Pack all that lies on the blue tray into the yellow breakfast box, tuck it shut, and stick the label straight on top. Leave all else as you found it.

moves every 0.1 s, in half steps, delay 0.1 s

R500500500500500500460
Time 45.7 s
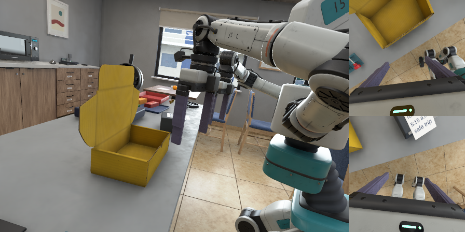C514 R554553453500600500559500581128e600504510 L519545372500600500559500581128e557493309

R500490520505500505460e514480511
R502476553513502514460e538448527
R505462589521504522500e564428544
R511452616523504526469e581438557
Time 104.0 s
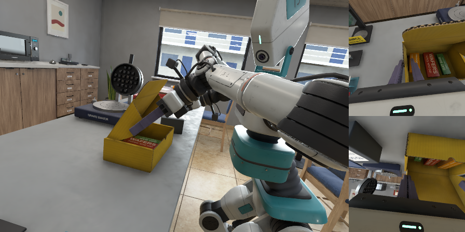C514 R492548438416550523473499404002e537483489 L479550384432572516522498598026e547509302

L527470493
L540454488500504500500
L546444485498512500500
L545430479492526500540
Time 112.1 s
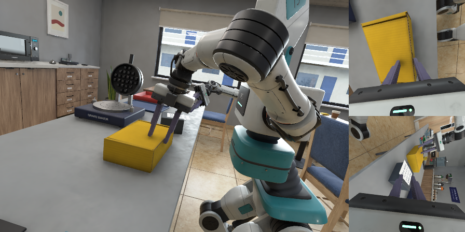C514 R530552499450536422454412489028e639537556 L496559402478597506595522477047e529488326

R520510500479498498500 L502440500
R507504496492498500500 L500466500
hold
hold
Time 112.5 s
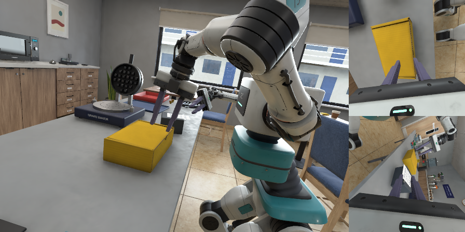C514 R533553499450529418453412497028e642539554 L496551402478597506595522477047e530486326

R498510478 L500500500
R494520458
R493522453
R492520459
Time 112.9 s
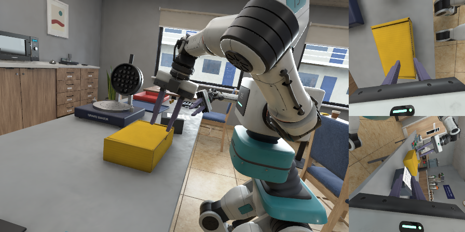C514 R532556492450529418453412497028e640538555 L496551402478597505595522477047e530485326

R488516468500502500500
R483512477
R476508484e469476518
R471502489e463470522
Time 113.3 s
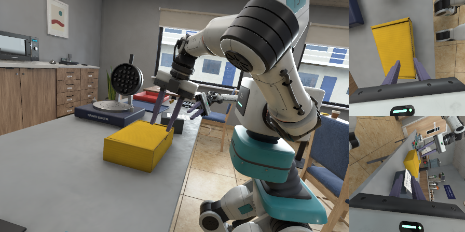C514 R528559486450529419453412497028e635534559 L496551402478597505595522477047e530485326

R480494494e472476514
R491488498
R498490498
hold
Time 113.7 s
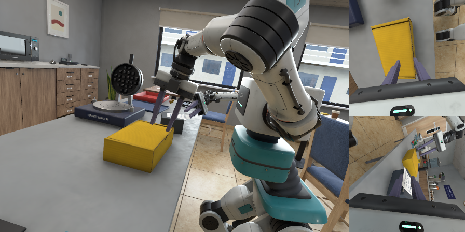C514 R525557485450529419453412497028e631531560 L496551402478597505595522477047e530485326

hold
R500500502500500500472
hold
R500500500
hold
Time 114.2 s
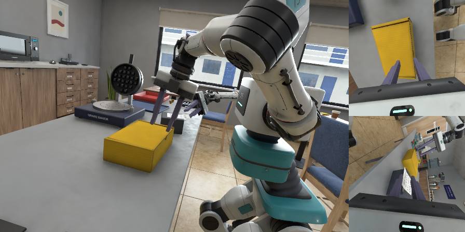C514 R525557485450529419453412497028e631531560 L496551402478597506595522477047e530485326

hold
hold
hold
hold
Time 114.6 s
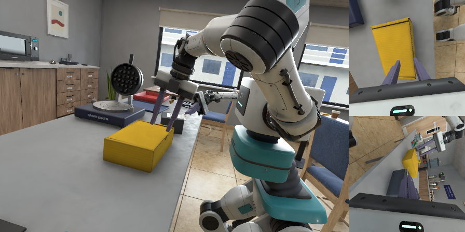C514 R525557485450529419453412497000e632531560 L496551402478597506595522477047e530485326

R496476501 L485500495504486497465
R492450500 L466498491509474496500
R489436498 L446498484515462493500
R486434493 L433496481518450490500
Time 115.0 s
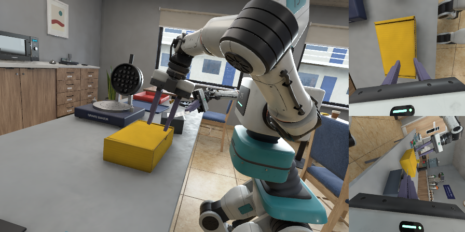C514 R524550485450529419453412497000e630530561 L491551401480598507597521491046e530487325

R467442468494500499500 L428496478520446490500
R447452437489502498500 L428496478520446490500e497510496
R434468415487504498500 L433496481518450490500e496506501
R432480405488504500500 L442496483516456491500e495506503
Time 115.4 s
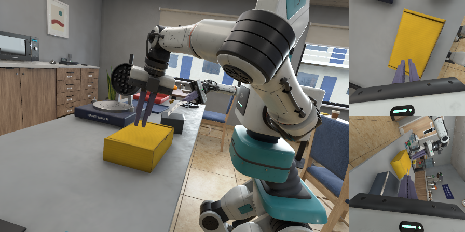C514 R516538476450526418452412501000e614522565 L476550396484598515594510533012e528490324

R434488403492506500500 L453498487513464493500
R438492402494508499500 L461498489511472496500
R445494399494510499500 L475496495507482496500
R453500395498512498500 L487496496504488497500
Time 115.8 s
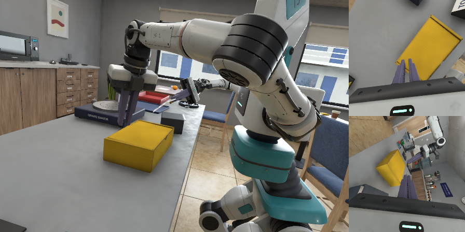C514 R502535454447522418451413509000e586509562 L466549393485597521583501556012e527492325

R457504394500512500500e372392419 L496498499502494500500
R459506394504514499500e377400396
R463508395506518501500e391400371
R468510398510520500500
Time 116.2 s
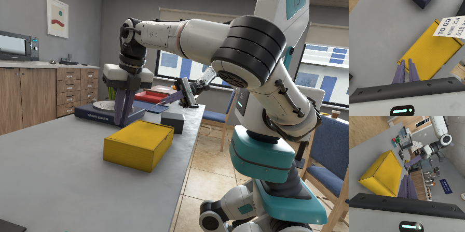C514 R493536430440523423451414513000e559486540 L465549393485597521581500559012e527492325

R474512409512520500500
R479512427513518502500 L500500500
R486514452509514502500
R491514475507510503500
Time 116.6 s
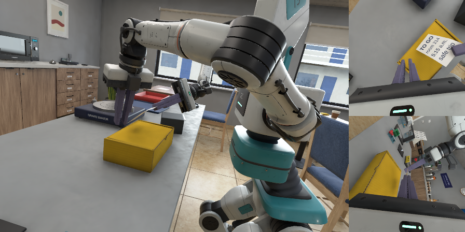C514 R488538412430528434454412512000e549474513 L465549393485597521581500559012e527492325

R494508491
hold
R500500500
hold
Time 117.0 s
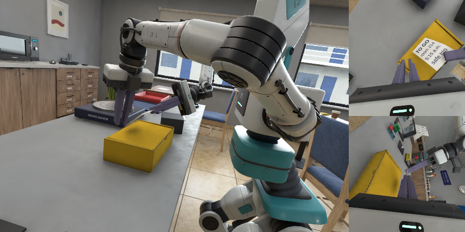C514 R487540410428529437455412511000e548473509 L465549393485597521581500559012e527492325

R502504500 L501500504
R503520505e492506500 L505500517
R506536511 L511502535
R515546505 L514502552
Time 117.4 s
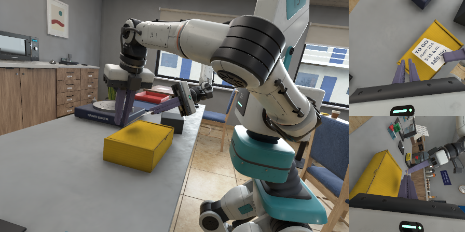C514 R487543411428529437455412511000e547475509 L466549396485596521581500559012e526491327

R522548500 L516504560
R520548496 L516506560e485486536
R511544496 L515510556e486488533
R505532497 L514520548e487494527
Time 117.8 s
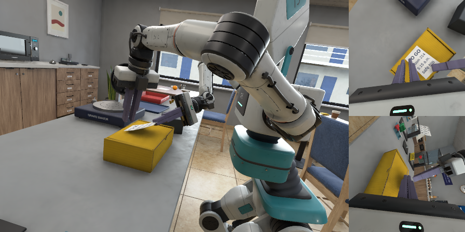C514 R491553411428529437455412511000e540483507 L469550408485597521581500559012e523488334

R502520500 L511532537
R500510500 L507534523
L503532514
L499532504
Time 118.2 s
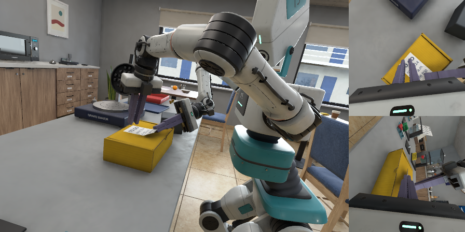C514 R492557410428529437455412511000e539485507 L471556416485597521581500559012e520490337

L498528500
L500518500
R500500500500500498514
R498498502500500498512
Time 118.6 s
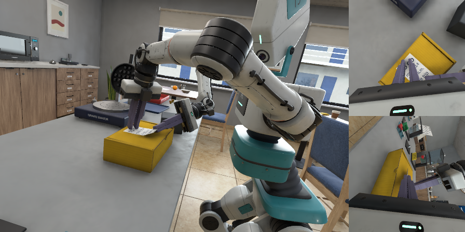C514 R492557410428529437455412511000e539485507 L471560416484596521581500559013e520491337

R496496503 L500512500
L502498500
R498498502 L508486498
L531484492e517486482
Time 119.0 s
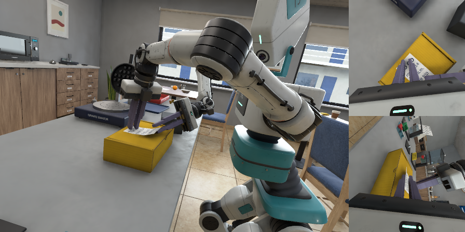C514 R491556411428529437454412511012e539484508 L471559416485597521581500559012e520490337

L554496483
L540514486
R500500500 L515524495
R512496508 L502518500
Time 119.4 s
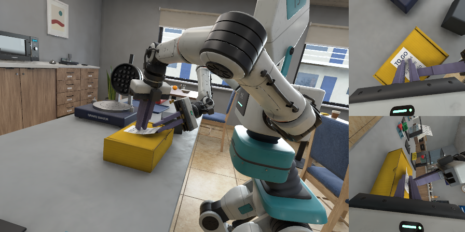C514 R492556411428529437454412511012e540484508 L479560414484596522581500559012e523490332

R527486515e514482507
R539482521e521474512
R544482518502498500500 L500508500
R547480503507488496500 L504496499
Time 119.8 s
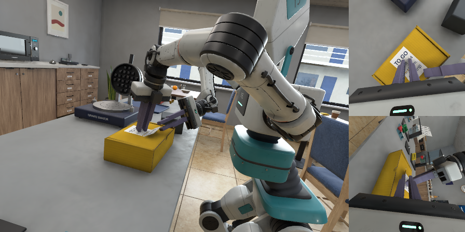C514 R498553414428529437454412511012e543480511 L480560414484596522581500559012e523490332

R550478484511476492500 L512484498
R560474472514468487500e557444519 L535486491
R569474468517464484500 L557500487
R562476473516466487500 L544516487
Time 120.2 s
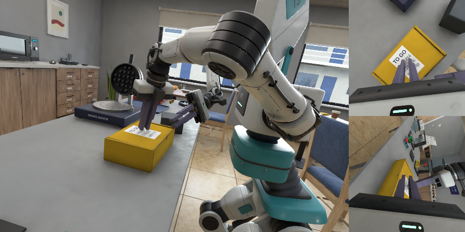C514 R510548411443540428448415494012e555468514 L485558412485596521581500559012e526489328

R547480482512474489500 L518524497e505502493
R525490491507484495500 L502518500
L502512500
R500502500
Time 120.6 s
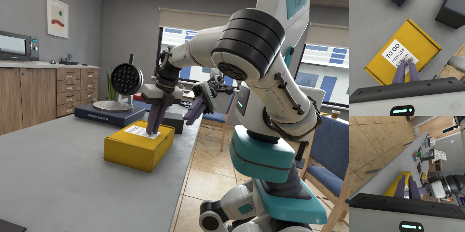C514 R519544407458548423445419479012e561465516 L489560411484596522581501559013e527489327

hold
hold
hold
R498500500500500500540 L502488500
R498500500500500500540 L500462498500500498540
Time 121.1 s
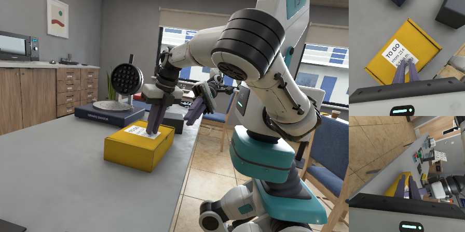C514 R519545407458548423445419479012e560465517 L489560411484596521581500559013e527489327

R500500500500500500540 L489434484500500500540
R500500500500500500540 L481422465500500500540
R500500500500500500537 L478420451500500498540e525486481
L478424449500500498540e523486483
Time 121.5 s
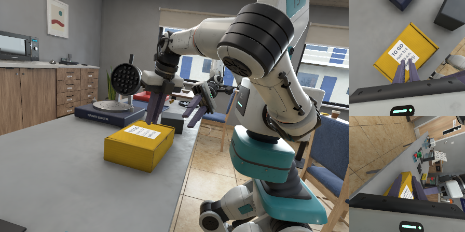C514 R519545407458548423445419479052e560465517 L486546406484596521581500559012e531486324

L482440459500500500540e516490489
L486460470500500500540
L493480483500500500540
L497494495498500500522
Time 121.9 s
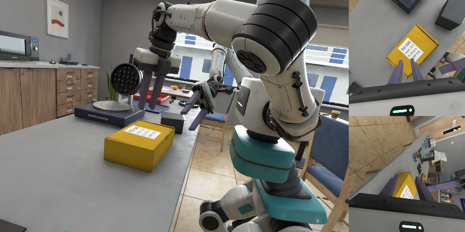C514 R519544407458548423445419479060e560465517 L483534398485596522581499559049e534485322

hold
hold
hold
hold
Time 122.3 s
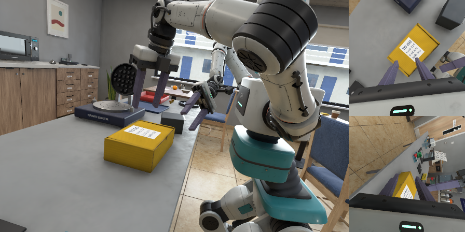C514 R519545407458548423445419479060e560465517 L483534398485597521581500559060e534485322

hold
hold
hold
hold
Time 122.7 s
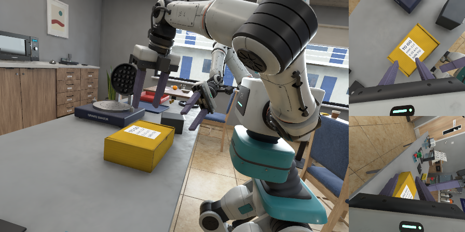C514 R519544407458548423445419479060e560465517 L483534398485597521581500559060e534485322

hold
hold
hold
hold
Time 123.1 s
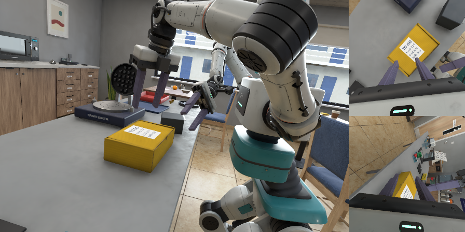C514 R519544407458548423445419479060e560465517 L483534398485597521581500559060e534485322

done
